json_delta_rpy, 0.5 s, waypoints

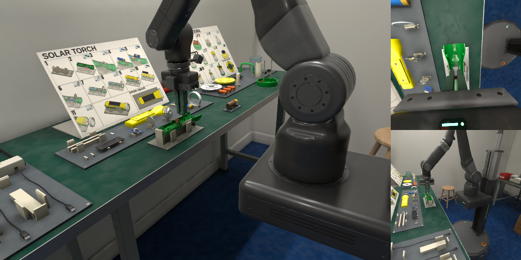R 460 -83 77, 0 0 -100, -100 7 0, 6. Base. Camera -31 561 370, 52 -75 -41, -84 -55 -5

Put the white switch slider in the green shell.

{"arm": {"position": {"x": -0.4, "y": -0.8, "z": -13.7}, "rotation": {"roll": -0.2, "pitch": -0.1, "yaw": -0.2}, "grip": 0.03}, "base": {"forward": -0.1, "left": 0.0, "turn_left": 0.0}}
